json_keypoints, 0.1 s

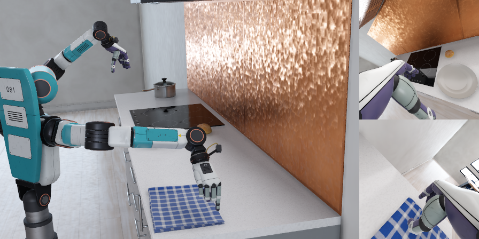R 71 -849 971, 0 0 -100, -59 -81 0, 34, tips 15 12 122, 15 85 123, 6 36 87, -9 31 78, -19 32 71. L 561 -55 1314, 0 0 -100, -100 0 0, 93, tips 15 10 122, 21 -103 119, 4 -105 123, -13 -106 119, -28 -102 98. Camera -1073 -1524 1615, 79 55 -26, 56 -83 -5
{"right": {"points": [71.4, -849.4, 1091.1, 87.2, -827.3, 971.1, 55.3, -871.1, 971.1], "thumb": [15.0, 11.5, 121.9], "index": [15.2, 85.2, 122.8], "middle": [6.3, 36.2, 86.8], "ring": [-9.0, 31.3, 78.3], "little": [-19.0, 31.9, 71.1]}, "left": {"points": [560.8, -54.6, 1434.5, 504.1, -54.7, 1314.5, 617.2, -54.6, 1314.4], "thumb": [15.0, 9.7, 122.0], "index": [21.2, -103.4, 119.1], "middle": [4.0, -104.9, 122.9], "ring": [-12.5, -105.6, 119.4], "little": [-28.4, -101.5, 98.4]}}

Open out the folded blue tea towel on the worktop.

{"right": {"points": [72.8, -849.4, 1088.6, 86.5, -830.4, 968.6, 58.6, -868.0, 968.6], "thumb": [15.0, 16.5, 121.8], "index": [15.2, 80.2, 122.8], "middle": [6.4, 37.0, 87.2], "ring": [-9.1, 31.2, 77.7], "little": [-18.3, 32.0, 71.2]}, "left": {"points": [560.9, -54.5, 1434.4, 504.3, -54.5, 1314.4, 617.4, -54.5, 1314.4]}}
